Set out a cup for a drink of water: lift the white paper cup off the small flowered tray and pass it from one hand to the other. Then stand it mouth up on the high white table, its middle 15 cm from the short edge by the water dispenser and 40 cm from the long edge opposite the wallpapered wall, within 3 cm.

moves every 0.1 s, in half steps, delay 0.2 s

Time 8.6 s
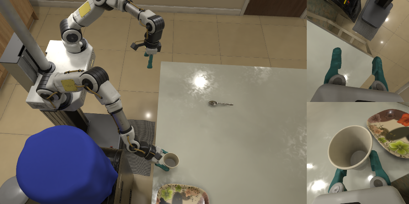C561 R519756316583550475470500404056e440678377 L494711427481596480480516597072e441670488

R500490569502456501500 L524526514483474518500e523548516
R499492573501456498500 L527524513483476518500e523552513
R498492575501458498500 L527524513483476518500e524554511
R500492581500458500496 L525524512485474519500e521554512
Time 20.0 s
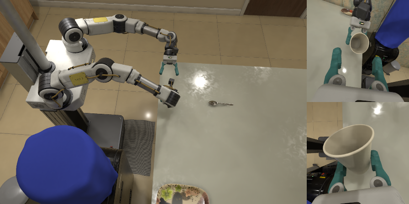C561 R518756401499585552599493515054e446688396 L519739428494533406400502507072e449722505

R497490526543510506500
R497490526543508506500
R495490525543508506500
R496492523543510506500
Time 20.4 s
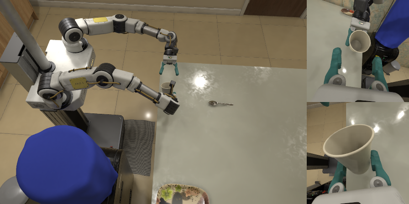C561 R518754407500567574600494506054e447691390 L519739428494533406400502507072e449722505

R499492522541510505500
R497494521539510504500
R496492519533508503500
R498494512526506503500
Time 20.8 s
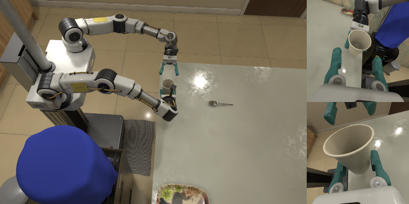C561 R518753411502547588600497500054e448696386 L519739428494533406400502507072e449722505

R498496508517504503500
hold
hold
hold
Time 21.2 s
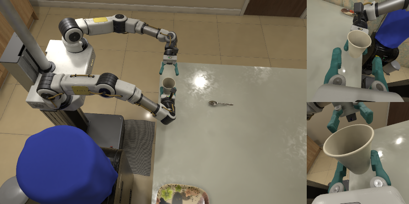C561 R519752414505528596600500494054e449699383 L519739428494533406400502507072e449722505

hold
hold
R496498502
hold
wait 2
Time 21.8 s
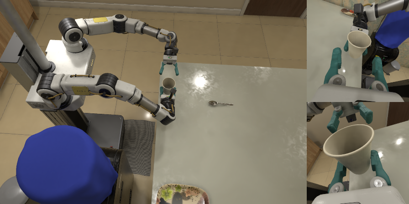C561 R518752414506526596600500494054e449699383 L519739428494533406400502507072e449722505

L495500493
L494506483500498500500
L492512466
L493518457
L493520452
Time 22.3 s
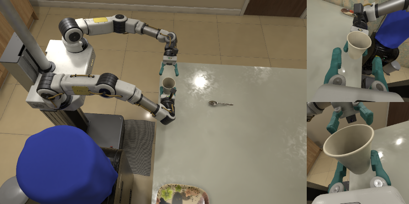C561 R518752415506526596600500494054e449699383 L519740426494533406400502507072e449722505

L495518456
L496512463
L496508470
L496504479
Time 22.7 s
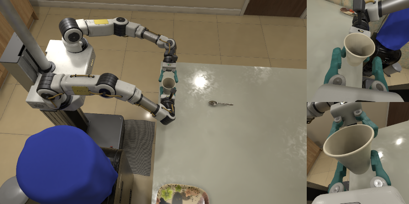C561 R518752414506526596600500494054e449699383 L518744418494533406400502507072e451724500

L495502488
L496500495
hold
hold
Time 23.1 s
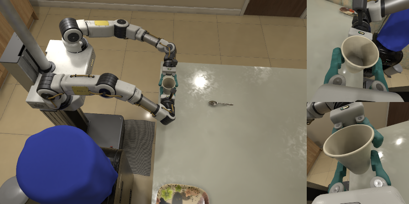C561 R518752414506526596600500494054e449699383 L518745413495533406400502506072e451725498

L496498500500500500488
hold
hold
hold
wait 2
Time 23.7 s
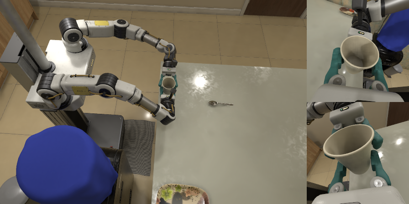C561 R518752414506526596600500494054e449699383 L518745413495533406400502506071e451725498

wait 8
R497498501500500500518
hold
hold
hold
hold
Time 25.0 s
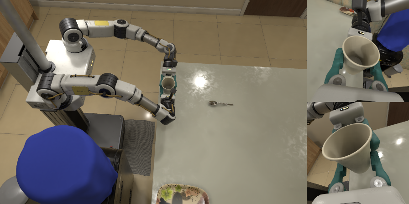C561 R518752414506526596600501494054e449699383 L518745413495533406400502506060e451725498

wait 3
R495496497
R494494487
R494490471
R493482448
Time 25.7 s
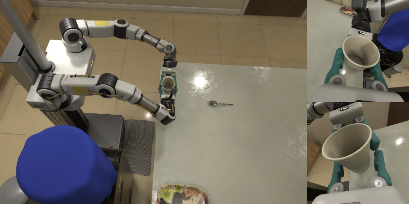C561 R518752414506526596600501494072e449699383 L518745413495533406400502506060e451725498

R492472429500502500500 L498498496
R487458419500506500500 L501498491500496500500
R479444419500510500500 L506498481500488500500
R474430425500514500500 L515500465500480500500
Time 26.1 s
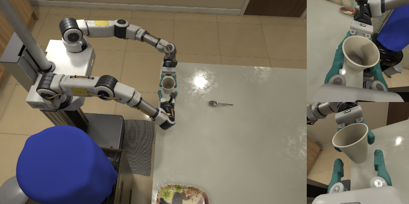C561 R518750407506526596600501493072e448698379 L518745413495533406400502506060e451725498

R472426433500516500500 L527502449498472499500
R472428440500516500500 L537504431497466501500
R473438446500514500500 L545508422497460501500
R481454461500508500500 L547512414498458499500
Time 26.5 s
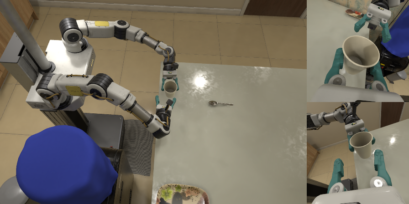C561 R514737390515526595599500484072e444686375 L521746406505533406400502495060e452725495

R488472477500504500500 L548516417498458499500
R495486493 L544520424498460499500
L540524433498460499500
R498496503 L533526447498464499500
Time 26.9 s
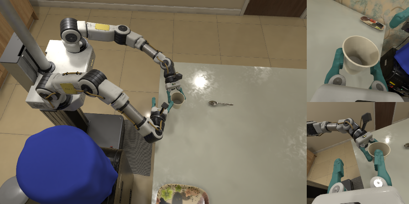C561 R510728382522527594597500477072e440678373 L530748390529531410405501470060e454724484

L527524458498468499500
L520524470498472499500
L513522477498474499500
L510522487498478499500
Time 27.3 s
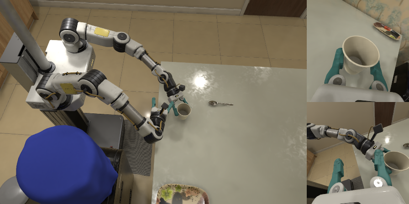C561 R510727381522526594597501477072e439678373 L537754378549531418414500449060e454724470

L507518492498480499500
L501516498500484500500
L499510502500488500500
L498506503500492500500
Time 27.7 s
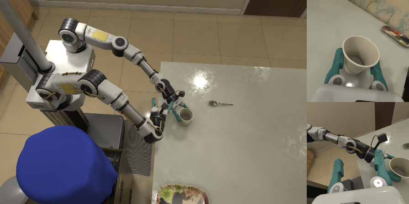C561 R510727381522526594597500477072e439678373 L540759374560530426422499437060e452723462

L497504505
R496498502
hold
hold
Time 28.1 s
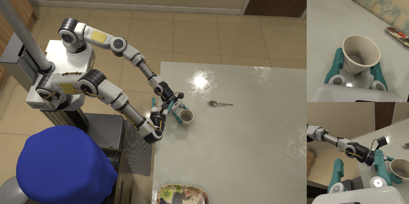C561 R510727381522526594597500477072e439678373 L540761373564529429426499432060e452721460

hold
hold
hold
R499498506 L493494505
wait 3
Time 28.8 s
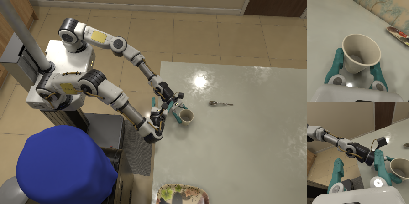C561 R510727381522526594597501477072e439678373 L540761374565530430426499432060e452720460

hold
L495498501500500500512
hold
hold
hold
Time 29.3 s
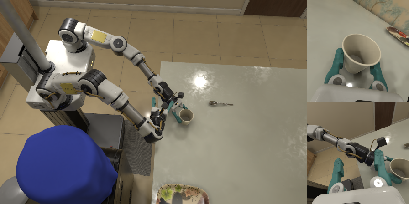C561 R510727381522526594597501477072e440678373 L540761374565530430427499432060e453720460

hold
hold
hold
hold
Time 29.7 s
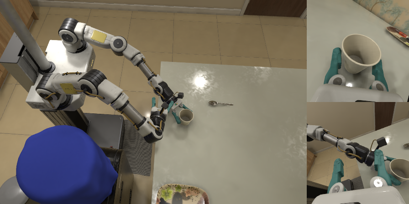C561 R510727382522526594597501477072e440678373 L540761374565530430427499432072e453720460

L493494505
L488490509
L479486520
L466478536
L451472553
L439460566
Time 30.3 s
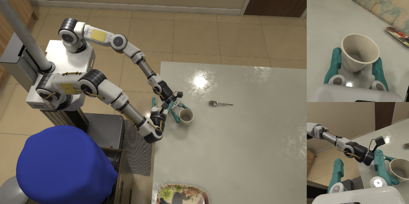C561 R510727381522526594597501477072e440678373 L539760375565529430427499432072e454715463

L434454571
R496496502 L443452564
L456458549
L470466531
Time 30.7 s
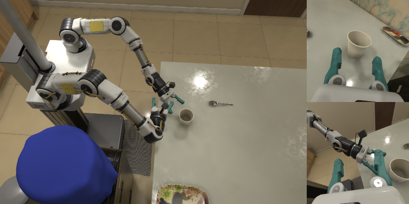C561 R510727382522526594597501477072e440678373 L528754387565529430427499432072e454696475

L481478517
hold
L495494501
hold
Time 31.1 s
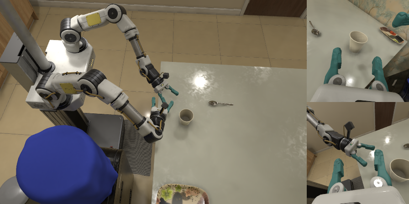C561 R510727382522526594597500477072e440678373 L522748394565530430427499432072e451686483

R496498502
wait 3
L500498500
hold
hold
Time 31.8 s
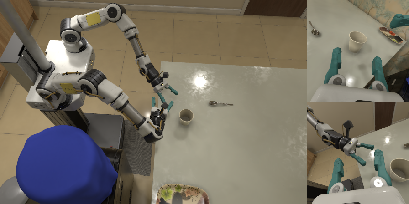C561 R510727382522526594597500477072e439678373 L521747394565530430427499432072e451686483

hold
hold
hold
hold
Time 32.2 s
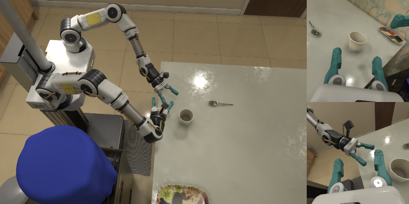C561 R510727382522526594597501477072e439678373 L522747394565530430427499432072e451686483

hold
hold
hold
hold
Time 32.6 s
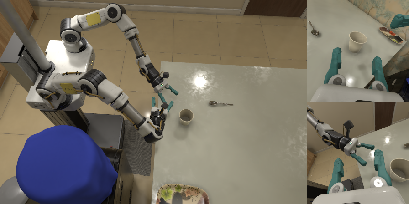C561 R510727382522526594597501477072e439678373 L522747394565530430427499432072e451686483

hold
hold
hold
hold
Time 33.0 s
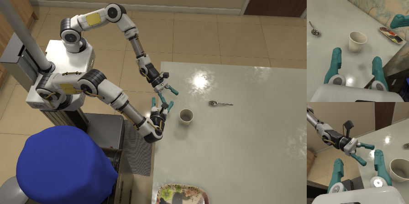C561 R510727382522526594597501477072e439678373 L522747394565530430427499432072e451686483

done
